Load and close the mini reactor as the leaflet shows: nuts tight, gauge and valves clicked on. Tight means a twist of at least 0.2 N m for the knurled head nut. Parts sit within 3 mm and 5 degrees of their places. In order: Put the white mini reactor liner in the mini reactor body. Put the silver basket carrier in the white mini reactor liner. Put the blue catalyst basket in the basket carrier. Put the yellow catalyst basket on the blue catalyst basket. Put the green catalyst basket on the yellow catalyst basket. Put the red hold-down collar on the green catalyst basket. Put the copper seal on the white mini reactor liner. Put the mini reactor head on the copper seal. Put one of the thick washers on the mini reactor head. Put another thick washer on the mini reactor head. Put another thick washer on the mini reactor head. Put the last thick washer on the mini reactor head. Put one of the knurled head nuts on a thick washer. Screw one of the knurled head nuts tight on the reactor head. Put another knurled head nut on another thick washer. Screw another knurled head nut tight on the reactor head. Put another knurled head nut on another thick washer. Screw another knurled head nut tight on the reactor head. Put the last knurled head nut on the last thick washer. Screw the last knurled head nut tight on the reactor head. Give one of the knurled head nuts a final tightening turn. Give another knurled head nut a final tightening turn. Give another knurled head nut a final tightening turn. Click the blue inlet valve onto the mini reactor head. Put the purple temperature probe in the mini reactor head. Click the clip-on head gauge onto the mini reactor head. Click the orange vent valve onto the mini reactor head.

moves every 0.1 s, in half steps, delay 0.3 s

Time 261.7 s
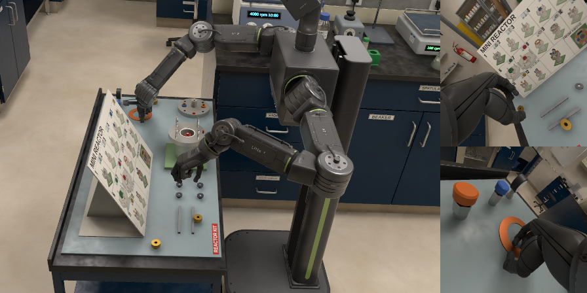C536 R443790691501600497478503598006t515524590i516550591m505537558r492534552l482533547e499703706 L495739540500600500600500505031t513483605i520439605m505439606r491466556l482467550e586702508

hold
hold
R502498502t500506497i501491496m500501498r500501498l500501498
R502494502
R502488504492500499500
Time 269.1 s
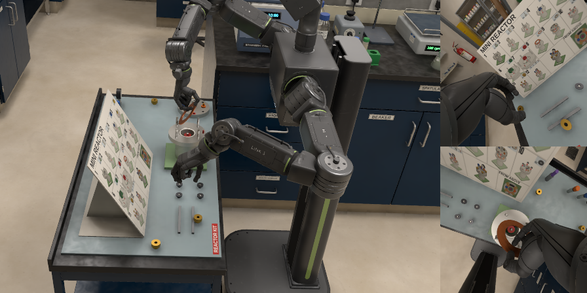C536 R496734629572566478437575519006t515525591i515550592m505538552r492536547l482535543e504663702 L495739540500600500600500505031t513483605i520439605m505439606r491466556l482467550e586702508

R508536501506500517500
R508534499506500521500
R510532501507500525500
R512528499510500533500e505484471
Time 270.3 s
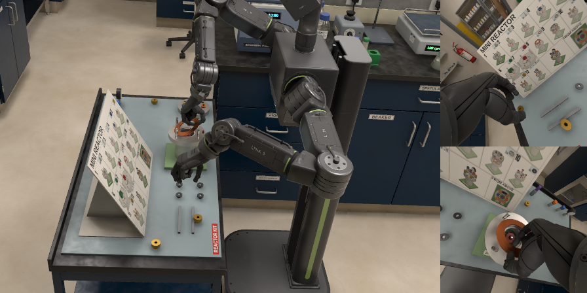C536 R498751628537592489412538527007t514524591i515549592m505538552r492536547l482535543e505659691 L495739540500600500600500505031t513483605i520439605m505439606r491466556l482467550e586702508

R510526499512502539500e498520432
R510526499510500535500e494530442
R508522499507500529500e490538461
R506516499504500522500e489538475
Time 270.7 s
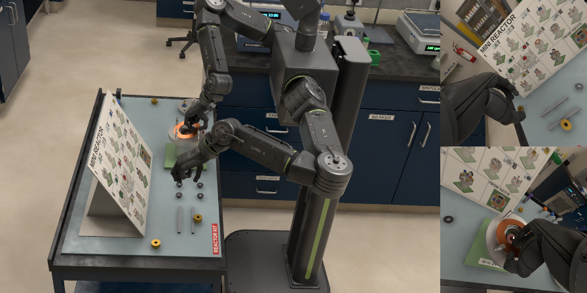C536 R499756628516599495406517529007t514524591i515549592m505538552r492536547l482535543e503662683 L495739540500600500600500505031t513483605i520439605m505439606r491466556l482467550e586702508

R504512502504500514500t499503499i501495497e492530483
Rt499500500i500499500e495518492
Rt500499500i500501500
Rt500498500i500502500
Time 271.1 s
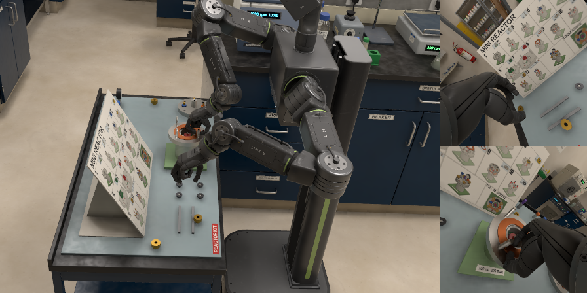C536 R499760627501600500404501529007t514524591i515549592m505538552r492536547l482535543e502667676 L495740540500600500600500505031t513483605i520439605m505439606r491466556l482467550e586702508

Rt500497500i500503500
Rt500495500i499508500m500499503r500500501l500500501
Rt500496499i499508499m500500505r500497503l501498503
Rt500499499m500500506r500498505l500498504
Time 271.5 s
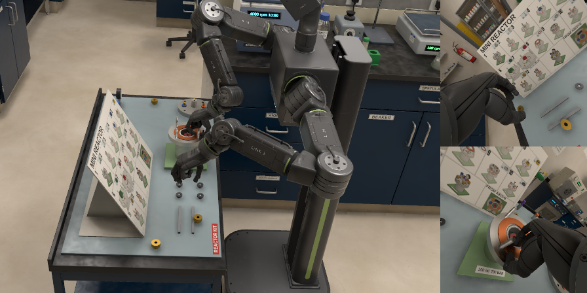C536 R500760627499600500404499530009t514523591i515550592m505538552r492536547l482535543e502669675 L495739540500600500600500505031t513483605i520439605m505439606r491466556l482467550e586702508

Rm500500505r500499503l500499502
Rm500500504r500500502l500500501
Rt500501500m500500503r500500502l500500501
hold
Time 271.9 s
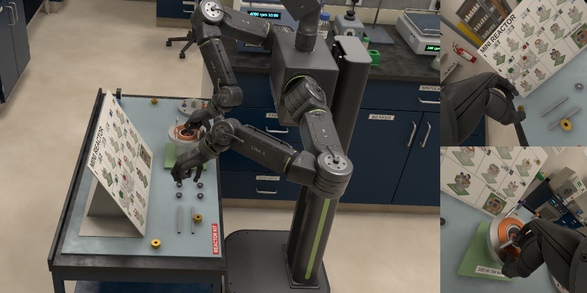C536 R500760627499600500404499529016t514519591i514558591m505537558r492534551l482533546e502669675 L495739540500600500600500505031t513483605i520439605m505439606r491466556l482467550e586702508

Rr500500502l500500501
Rm500500501r500500502l501500503
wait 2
R502478502
R502458502e511468509
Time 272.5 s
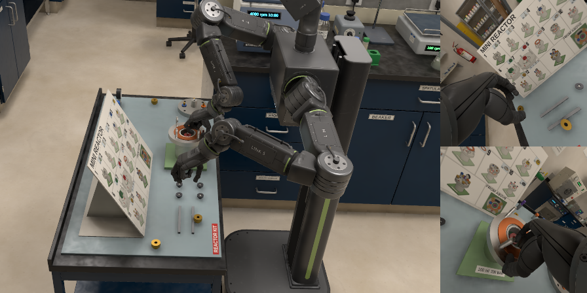C536 R500760627499600500404499529015t514520590i514559591m505537562r492534554l482533548e502669675 L495739540500600500600500505031t513483605i520439605m505439606r491466556l482467550e586702508

R502432502e518448516
R502420502e530428515
R502420504e539420510
R502432502e543422503
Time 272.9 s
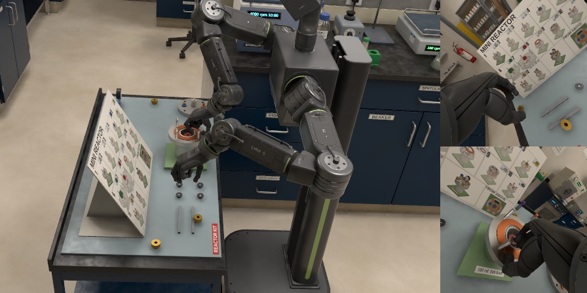C536 R500758627499600500404499529015t514520590i514559591m505537562r492534555l483533550e502668676 L495739540500600500600500505031t513483605i520439605m505439606r491466556l482467550e586702508

R502454502e532446498
Re518472498
hold
hold
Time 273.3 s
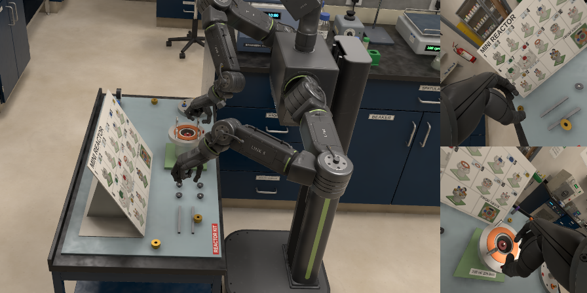C536 R500746627499600500404499529015t514520590i514559591m505537562r492534555l483533550e507656678 L495739540500600500600500505031t513483605i520439605m505439606r491466556l482467550e586702508

hold
hold
L502498502 B498498500
B490491500
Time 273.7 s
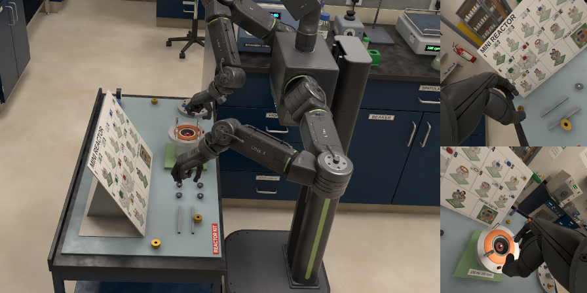C536 R500743627499600500404499530015t514520590i514559591m505537562r492534555l483533550e510652678 L495740540500600500600500505031t513483605i520439605m505439606r491466556l482467550e586702508

B480481500
R509496509500500502500 B470471501
B463463501
R507496507 B457459500
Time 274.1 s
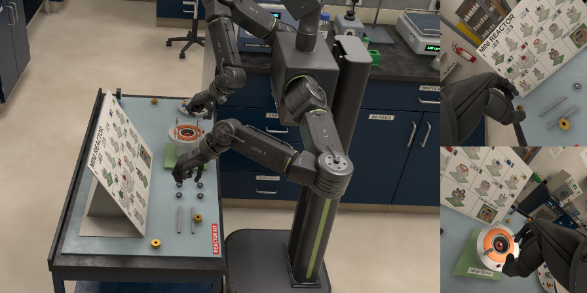C536 R501743629499600501404499530015t514520590i514559591m505537562r492534555l483533550e511652679 L497740542500600500600500505031t513483605i520439605m505439606r491466556l482467550e588702509

B455457500
B457458501
B461461501
B467468500
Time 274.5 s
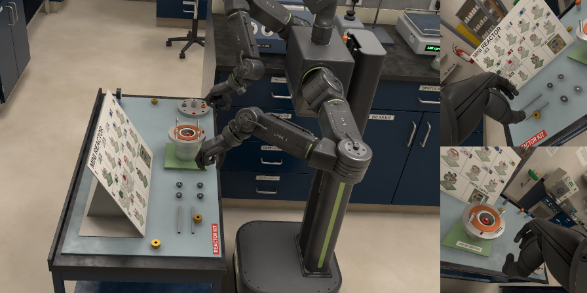C536 R518743647498600500404498529015t514520590i514559591m505537562r492534555l483533550e525652694 L514739560500600500600500505031t513483605i520439605m505439606r491466556l482467550e602702524

B475476500
B485486500
hold
hold
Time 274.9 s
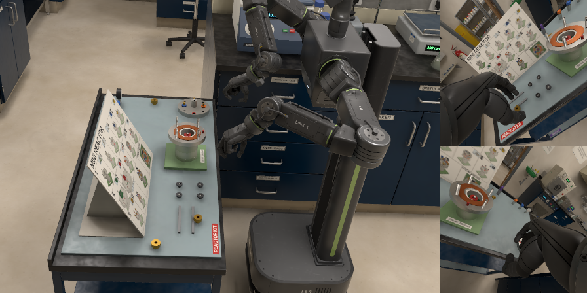C536 R533743663498600501404498529015t514520590i514559591m505537562r492534555l483533550e541652711 L529739575500600500600500505031t513483605i520439605m505439606r491466556l482467550e618702541

hold
hold
hold
hold
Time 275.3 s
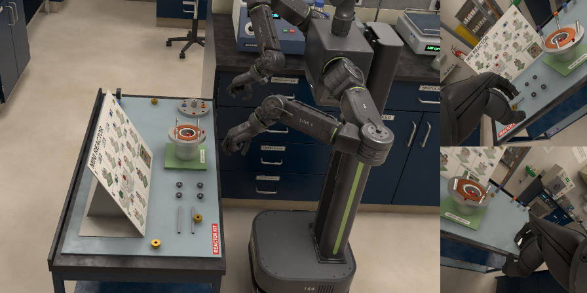C536 R535743664498600501404498529015t514520590i514559591m505537562r492534555l483533550e545652714 L530740577500600500600500505031t513483605i520439605m505439606r491466556l482467550e621702545

hold
hold
R477500515500498500500e505490511 L486500516t500498500i500502500m500502500
R457498533500494500500e504488536 L472500535t500495500i500505500m500506500
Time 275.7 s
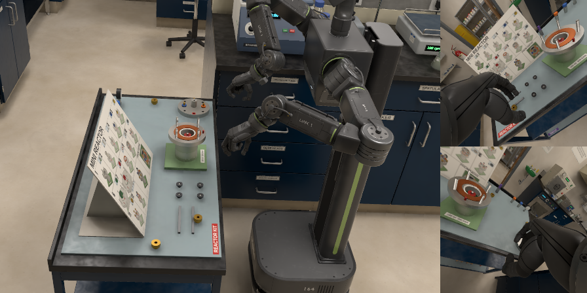C536 R535743665498600501404498529015t514520590i514559591m505537562r492534555l483533550e545652714 L531739578500600500600500505031t513483605i520439605m505439606r491466556l482467550e622702545

R435494565500492500500e502486574 L450502560t500495500
R424490593500488500500e502490606 L432506578t500495500i500505500m500506500
R422488617500488500500e508490630 L421510591t500495500i500504500
R430488630500486500500 L416514596t500496499m500503499r500500499l501500499e358432526
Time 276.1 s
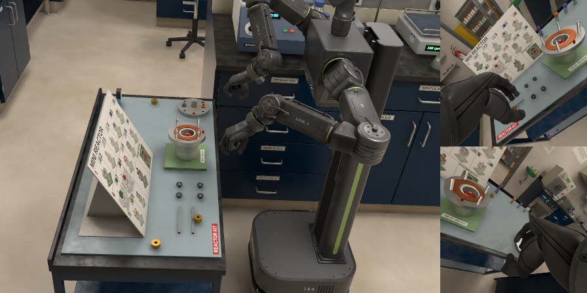C536 R531743667498600501404498528015t514520590i514559591m505537562r492534555l483533550e545651716 L528740580500600500600500505025t513480605i520442605m505443606r491466556l482467550e619700545

R443488637498486500500e522520669 L416520598t500498500m500501500r501500500l501500500
R453488640500486500500e529552690 L416524598
R462488645500486500500e544580702 L418528595
R466488649500486500500e566598700 L423530589
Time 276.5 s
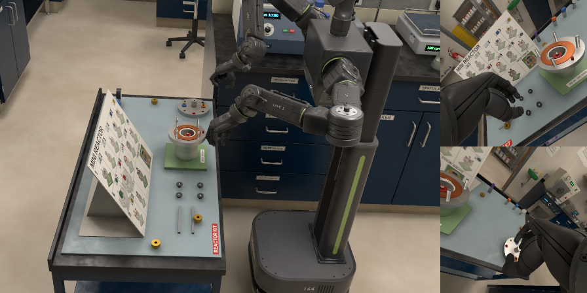C536 R518741685499600501402499521015t514520590i514559591m505537562r492534555l483533550e546649735 L515742593501600499600499505014t513474604i520447605m505448605r491466555l482467550e599688546

R474490652500488500500e589610687 L436528575
R482490653500488500500e607618665 L452524558
R491490654502488500500e625614645 L472516535
R499492653502486502500e636612620
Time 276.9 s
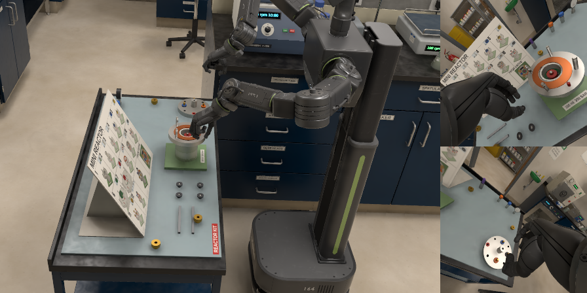C536 R511739707499600500401500512015t514520590i514559591m505537562r492534555l483533550e553659766 L502746608501600500600499505014t513474605i520447605m505448606r492466556l483467550e578682554

R509494652502486502500e643608597
R518498651502486500500e643602573
R532502645502488500500
R545508634502488500500
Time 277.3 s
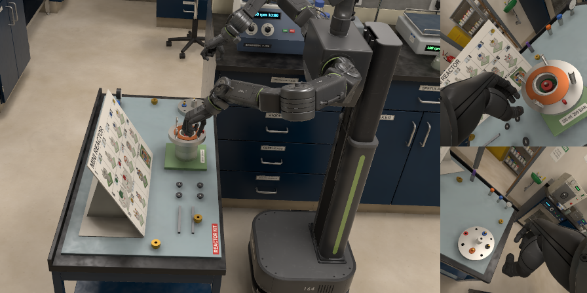C536 R509738732500600499400500505015t514520590i514559591m505537562r492534555l483533550e571677792 L497749614500600500600500505014t513474605i520447605m505448606r492466556l483467550e568682560

R554510607502490500500
R553512577502492500500
R539508544502494500500
R522504520
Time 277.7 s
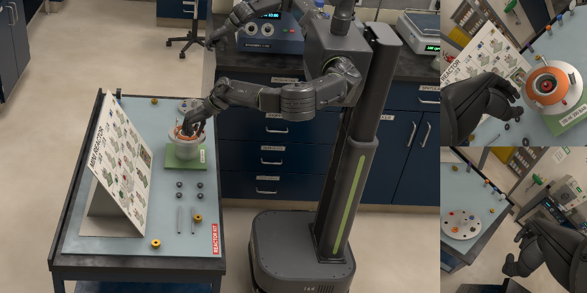C536 R514738754500600499400500498015t514520590i514559591m505537562r492534555l483533550e595693802 L497749614500600500600500505014t513474605i520447605m505448606r492466556l483467550e568682560

hold
hold
hold
L502498500
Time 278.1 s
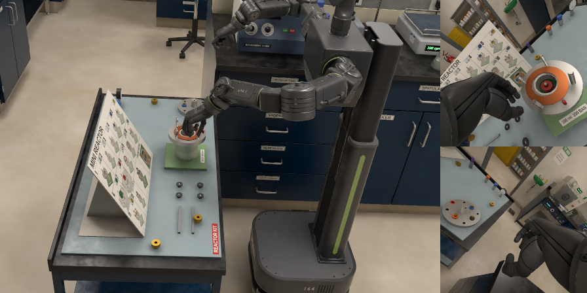C536 R520740762500600500400500495015t514520590i514559591m505537562r492534555l483533550e608700803 L497749614500600500600500505014t513474605i520447605m505448606r492466556l483467550e568682560

hold
hold
R502498498 L502498496
hold
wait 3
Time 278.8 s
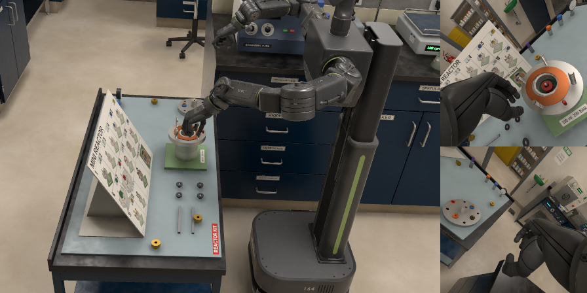C536 R520740762500600500400500495015t514520590i514559591m505537562r492534555l483533550e608700803 L497749614500600500600500505014t513474605i520447605m505448606r492466556l483467550e568682560

L502512500
L502526502
L502536502
R502498498 L502538502
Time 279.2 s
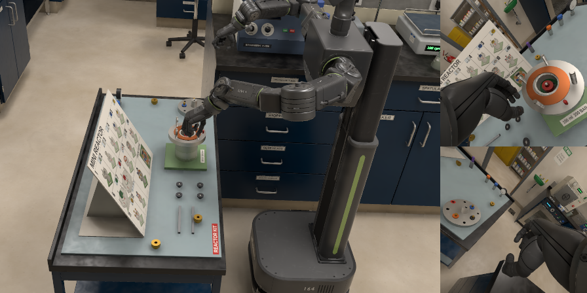C536 R520740762500600500400500495015t514520590i514559591m505537562r492534555l483533550e608700803 L497749614500600500600500505014t513474605i520447605m505448606r492466556l483467550e568682560

L502532502
L502526502
L502516502
L502510504
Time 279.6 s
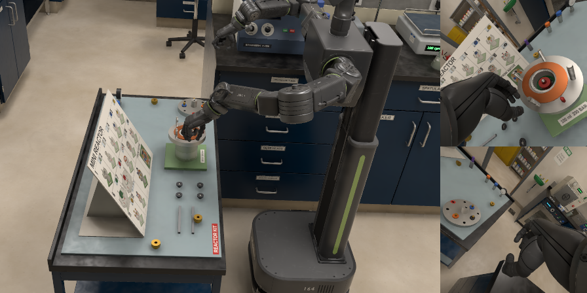C536 R520740762500600500400500495015t514520590i514559591m505537562r492534555l483533550e608700803 L497754614500600500600500505014t513474605i520447605m505448606r492466556l483467550e567684560

L501502506
L501500506
L501500506
L501500506
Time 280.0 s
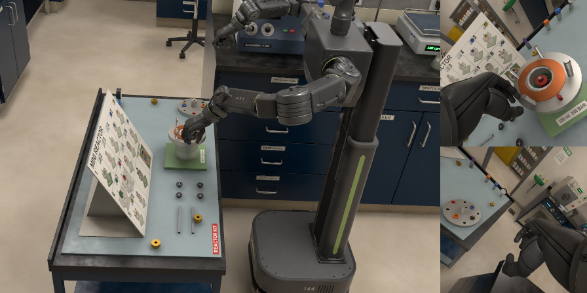C536 R520740762500600500400500495015t514520590i514559591m505537562r492534555l483533550e608700803 L497757614500600500600500505014t513474605i520447605m505448606r492466556l483467550e566686561

hold
Li501499500
hold
hold
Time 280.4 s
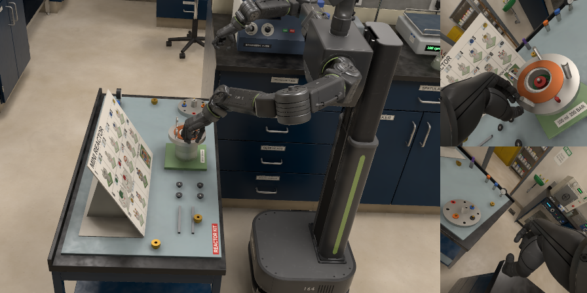C536 R520740762500600500400500495015t514520590i514559591m505537562r492534555l483533550e608700803 L497757615500600500600500505014t513474605i519448605m505448606r492466556l483467550e565686562

hold
hold
L500500502m500500499
L500500504i500499501
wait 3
Lm500500501
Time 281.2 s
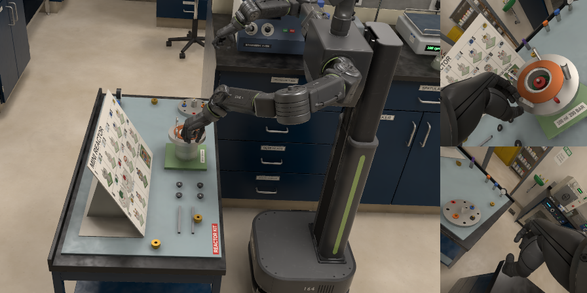C536 R520740762500600500400500495015t514520590i514559591m505537562r492534555l483533550e608700803 L496757616500600500600500505014t513474605i520448605m505448605r492466556l483467550e565686562

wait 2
Rt504501501i500503502m500500501
Rt522512502i499517507m499501514r500499504l500500501
Rt537528496i501541503m498522537r498507528l499500512 Li500498500
Rt537543484i503548494m498566537r494542545l494517533
Rt518549474i507541483m499583511r492579526l485553531
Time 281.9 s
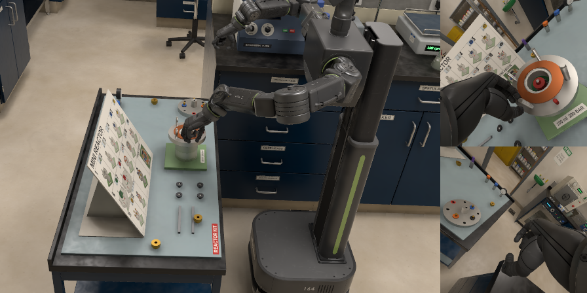C536 R520740762500600500400500495016t517521591i514561593m505537564r492533555l483533550e608700803 L496757616500600500600500505014t513474605i520448606m505448606r492466556l483467550e565686562

Rt495543473i507520487m500567484r493579496l483565509 Lm500499500
Rt490525483i506509492r499547481l487550488 Lm500499499
Rt493510492m501511490l497522486
Rt495504498r502504495l501507493 Li501499500
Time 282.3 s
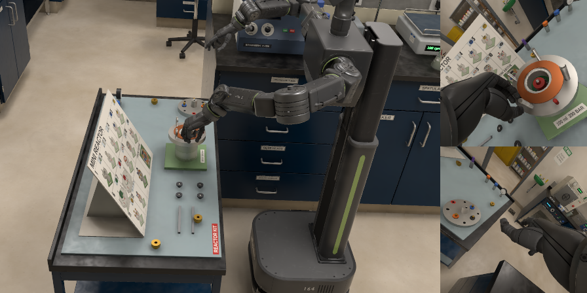C536 R520740762500600500400500495031t559569574i518615586m503610601r485592600l472567589e608700803 L496757616500600500600500505014t513474605i520447605m505448605r492466556l483467550e565686562

Rm500501499l502503497 L502490500m500500501
Rt497501501r500501499 L502470500
L502448500504498496500
Rt500499501 L502430500509496491500i499501500
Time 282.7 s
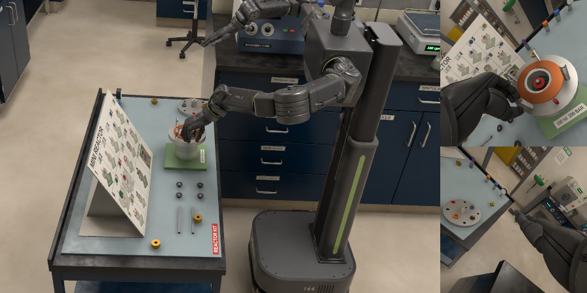C536 R520740762500600500400500495025t549587561i523620581m504629586r485621583l466602573e608700803 L496757616500600500600500505015t513474605i520447605m505447605r492466556l483467550e565686562

Rt500500501 L500428504513494487500
L499436508515492486500
L499454510511494489500
Rt501500500 L501472508507496493500
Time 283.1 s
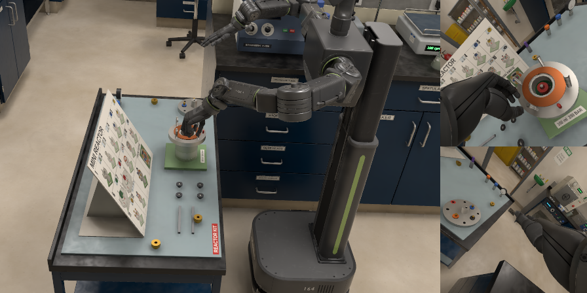C536 R520740762500600500400500495025t547587562i523620581m504629586r485622582l467603572e608700803 L496749616503600502600497506015t513474605i520447605m505447606r492466556l483467550e566683561

Rt499500500
Rt499500500
Rt498501500 L502498500
Rt500501500
